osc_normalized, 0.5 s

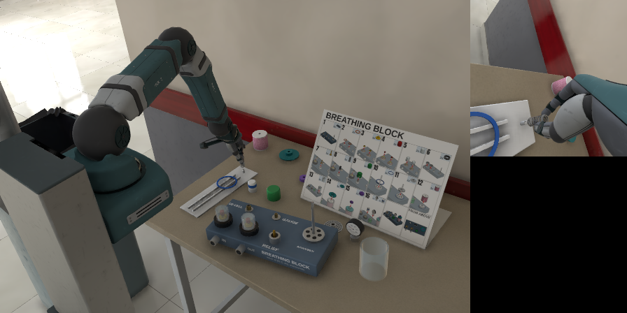R 646 192 70, 14 -19 -97, 81 58 0, 5, tips 15 31 124, 16 58 125, 7 45 65. Base. Camera -354 -816 996, 58 61 -54, 66 -74 -12

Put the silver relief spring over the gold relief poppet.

[-0.156, -0.237, 0.233, -0.004, -0.005, -0.067, 1.00, 0.000, 0.000, 0.000, 0.000, 0.000, 0.000, 0.000, 0.000, 0.000, 0.000, 0.000, 0.000]
